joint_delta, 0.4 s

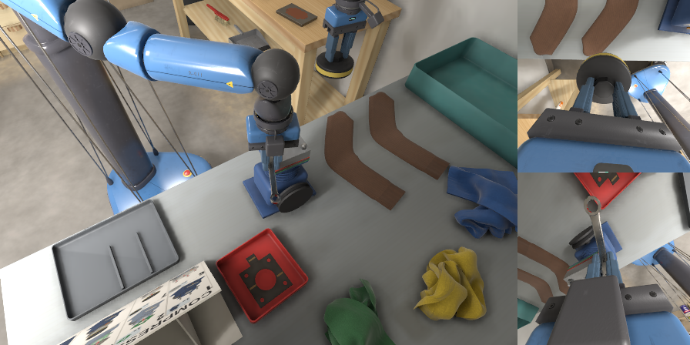R joints -11 54 41 0 -95 65, 705 -95 1076, 0 0 -100, -80 -59 0, 13. L joints 8 49 56 0 -105 135, 689 298 1107, 0 0 -100, -60 -80 0, 36. Torso joints 829. Base. Camera 878 -437 1589, -29 49 -82, 86 51 0

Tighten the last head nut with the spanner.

R495479542499475521487 L501496509501495499464 B500500500
